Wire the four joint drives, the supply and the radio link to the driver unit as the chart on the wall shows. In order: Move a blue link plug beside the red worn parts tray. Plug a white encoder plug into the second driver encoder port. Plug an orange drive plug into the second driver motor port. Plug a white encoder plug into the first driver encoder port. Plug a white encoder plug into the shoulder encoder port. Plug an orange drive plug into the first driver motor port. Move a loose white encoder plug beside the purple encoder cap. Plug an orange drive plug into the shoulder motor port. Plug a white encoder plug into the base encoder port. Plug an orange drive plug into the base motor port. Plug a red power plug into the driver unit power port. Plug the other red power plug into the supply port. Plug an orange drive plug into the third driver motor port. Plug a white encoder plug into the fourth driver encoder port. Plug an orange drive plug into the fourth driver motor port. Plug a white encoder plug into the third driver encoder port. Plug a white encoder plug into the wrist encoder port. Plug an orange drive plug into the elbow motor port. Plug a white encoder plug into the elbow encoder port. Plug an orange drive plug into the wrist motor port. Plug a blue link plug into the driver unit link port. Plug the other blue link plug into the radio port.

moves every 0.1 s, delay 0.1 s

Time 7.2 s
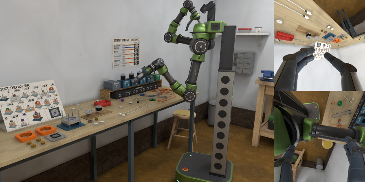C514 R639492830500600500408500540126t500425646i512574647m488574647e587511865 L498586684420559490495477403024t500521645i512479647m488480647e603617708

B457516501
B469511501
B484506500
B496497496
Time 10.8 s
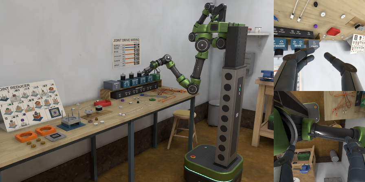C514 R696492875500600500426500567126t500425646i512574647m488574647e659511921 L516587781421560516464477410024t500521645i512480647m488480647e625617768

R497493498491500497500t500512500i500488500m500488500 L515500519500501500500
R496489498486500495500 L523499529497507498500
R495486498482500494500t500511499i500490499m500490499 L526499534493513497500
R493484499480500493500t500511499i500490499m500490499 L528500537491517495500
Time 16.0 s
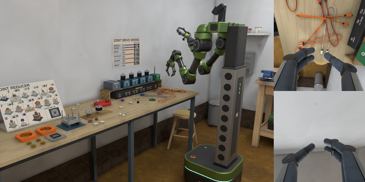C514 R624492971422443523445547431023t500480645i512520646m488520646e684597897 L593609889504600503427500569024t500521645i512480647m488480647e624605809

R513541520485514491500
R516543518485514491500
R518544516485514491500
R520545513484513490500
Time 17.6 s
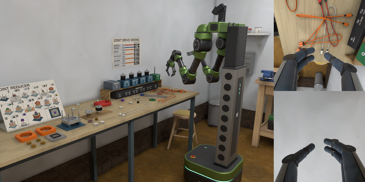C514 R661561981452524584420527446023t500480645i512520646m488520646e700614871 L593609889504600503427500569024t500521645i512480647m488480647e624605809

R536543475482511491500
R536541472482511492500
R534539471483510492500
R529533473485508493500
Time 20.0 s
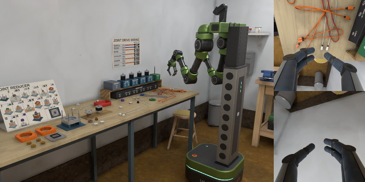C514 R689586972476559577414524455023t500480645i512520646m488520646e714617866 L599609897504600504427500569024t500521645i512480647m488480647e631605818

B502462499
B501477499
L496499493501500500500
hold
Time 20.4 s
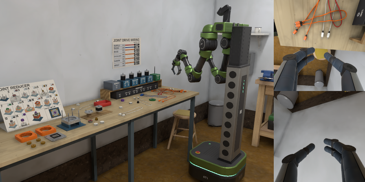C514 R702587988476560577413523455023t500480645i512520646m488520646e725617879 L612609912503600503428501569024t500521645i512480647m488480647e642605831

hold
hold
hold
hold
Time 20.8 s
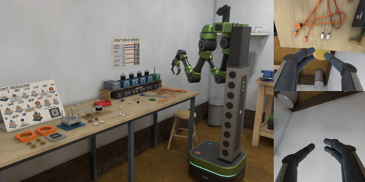C514 R700586985477559577414524456023t500480645i512520646m488520646e724617878 L610609909504600504428500569024t500521645i512480647m488480647e641605830

hold
hold
hold
hold
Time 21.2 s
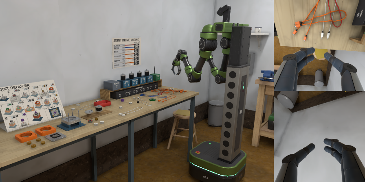C514 R701587986476559577413523456023t500480645i512520646m488520646e725617879 L611609911503600504428500569024t500521645i512480647m488480647e642605831

hold
hold
L491501492
L481502485500499500500
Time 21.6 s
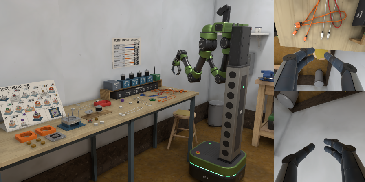C514 R701587986476559577413523456023t500480645i512520646m488520646e725617879 L611609911504600504428500569024t500521645i512480647m488480647e642605831

L473504478500493500500
L470504476500486500500
L469505476500481500500
L469505476500479500500
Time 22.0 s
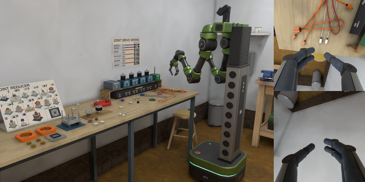C514 R701587986476559577413523456023t500480645i512520646m488520646e725617879 L602610905503600504423500563024t500521645i512480647m488480647e639607827

L469504476500478500500
L468504476500478501500
L468504476500478501500
L468504475500478500500
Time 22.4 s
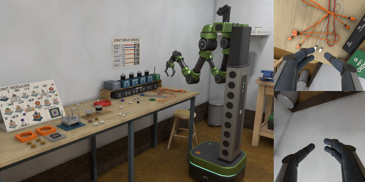C514 R701587986476559577413523456023t500480645i512520646m488520646e725617879 L591612896502600505408500540024t500521645i512480647m488480647e636607824

L469503475500479500500
L469502476500479500500
L469502476500479501500
L469502476499478501500
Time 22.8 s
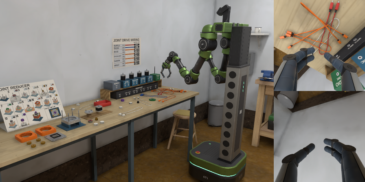C514 R701587986476559577413523456023t500480645i512520646m488520646e725617879 L579613888501600506401501514024t500521645i512480647m488480647e633607822

L469502476499478500500
L469502476500478500500
L468501476500479500500
L468501475500479501500
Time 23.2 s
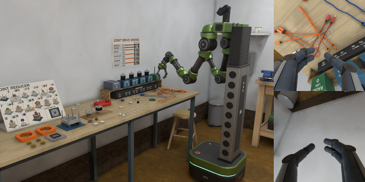C514 R701587986476559577413523456023t500480645i512520646m488520646e725617879 L567614880500600505401500486024t500521645i512480647m488480647e628606822

L469501476500479501500
L469501476500479500500
L469501476500478500500
L468501476499478500500
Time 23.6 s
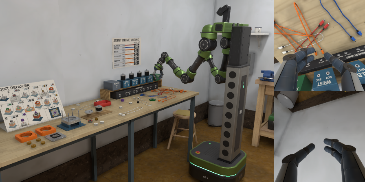C514 R701587986476559577413523456023t500480645i512520646m488520646e725617878 L556615871498600505408500461024t500521645i512480647m488480647e622605821

L469501476499478500500
L469502476500479500500
L469502476500479501500
L469504476500479501500
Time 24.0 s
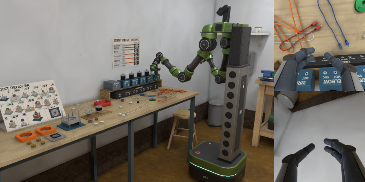C514 R701587986476559577413523456023t500480645i512520646m488520646e725617878 L544616863497600504422501437024t500521645i512480647m488480647e615601821

L469504476500478501500
L470506476500478500500
L470507477500479500500
L470508477500479500500
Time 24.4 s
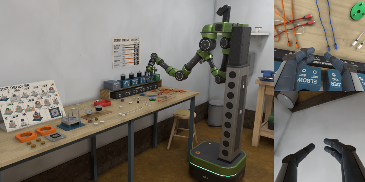C514 R701586986476559577413523456023t500480645i512520646m488520646e725617878 L532618855496600503442500418024t500521645i512480647m488480647e608597820

L471510478500479500500
L472511478500480500500
L474512480500485501500
L478511483500490501500
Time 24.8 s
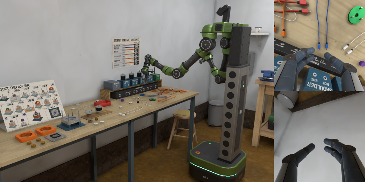C514 R701586986476559577413523456023t500480645i512520646m488520646e725617878 L521622847496600502466501406024t500521645i512480647m488480647e600592819

L486507489
hold
hold
hold
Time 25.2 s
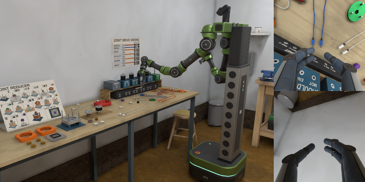C514 R701586986477559577413523456023t500480645i512520646m488520646e725617878 L515625842495600502474500403024t500521645i512480647m488480647e596589818

hold
hold
L501500500
hold
L502499500
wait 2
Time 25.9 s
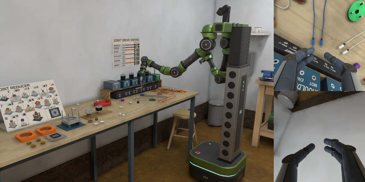C514 R701586986477559577413523456023t500480645i512520646m488520646e725617878 L515625843495600502474500403024t500521645i512480647m488480647e596589818

hold
L501507499
L502517497
L503529495
L503536494
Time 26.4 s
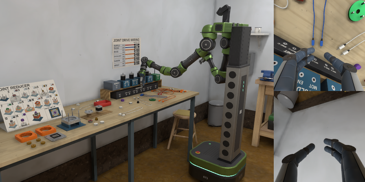C514 R701586986477559577413523456023t500480645i512520646m488520646e725617878 L515627842495600502474500403024t500521645i512480647m488480647e597590817

L503541494
L503541495499500500500
L503536496
L502528498500500500500
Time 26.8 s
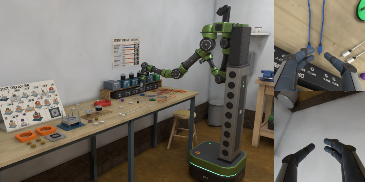C514 R701586986477559577413523456023t500480645i512520646m488520646e725617878 L516642841495600501474500403024t500521645i512480647m488480647e599593815

L501519499
L501513499
L501507499
L501504499
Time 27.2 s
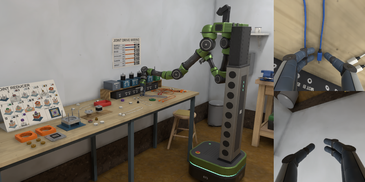C514 R701586986477559577413523456023t500480645i512520646m488520646e725617878 L516650840495600501474500403024t500521645i512480647m488480647e599594815

L501504499
hold
hold
Lt500495500i500504501m500506500
hold
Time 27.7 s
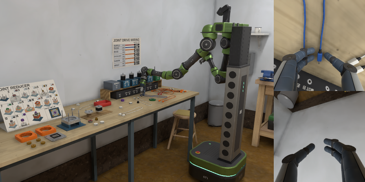C514 R701587986476559577413523456023t500480645i512520646m488520646e725617878 L516650840495600501474500403024t500521645i512480646m488480647e599593815

Lm500506500
Lt500495500i500505500m500506500
Lt500495500i500505500m500506500
Lt500495500m500506500
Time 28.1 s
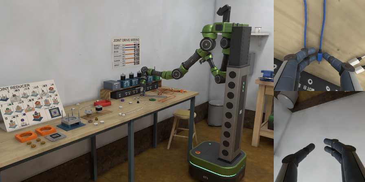C514 R701587986476559577413523456023t500480645i512520646m488520646e725617878 L516650841495600502474500403015t500516645i512482646m488486647e599593815

Lt500501500i500505500m500501499
Lt500501500i500505500
L501504499i500505500
hold
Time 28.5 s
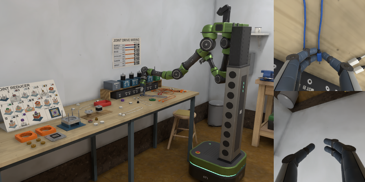C514 R701586986476559577413523456023t500480645i512520646m488520646e725617879 L516650840495600501474500403010t500514645i512486646m488488647e599593815

Li500504500
Li500504500
Li500504500
Lt500499500i500500501
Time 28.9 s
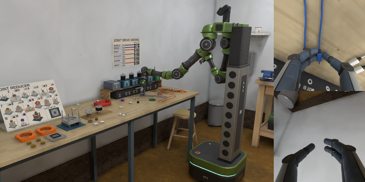C514 R701587986476559577413523456023t500480645i512520646m488520646e725617879 L516650841495600501474500403010t500515645i512489646m488488647e599593815

Lt500496499i500502499m500503499
Lt500493497i500504498m500506498
Lt500492497i500505498
hold
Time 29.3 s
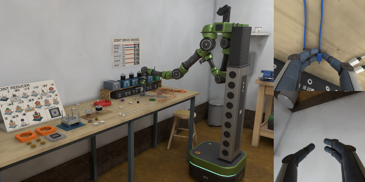C514 R701587986476559577413523456023t500480645i512520646m488520646e725617879 L516651840495600501474500403008t500514645i512490646m488488647e599593815

Lm500506498
hold
hold
L501498499t500489496i500508498m500509497
L501492499t500487494i500510496m500511495
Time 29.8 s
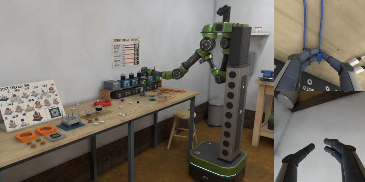C514 R701586986476559577413523456023t500480645i512520646m488520646e725617879 L516651840495600501474500403007t500513645i512490646m488488646e599593815

L501481499
L501468499500500501500t500487494
L502455499502501505500i500510496
L502447499505501509500
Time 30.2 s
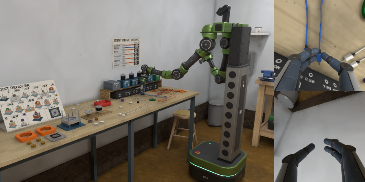C514 R701586986477559577413523456023t500480645i512520646m488520646e725617879 L516643840494600501474500403006t500512644i512490646m488488646e600594815

L502442500506502512500
L500439502507502513500
L499439504507502513500
L497439506507503513500
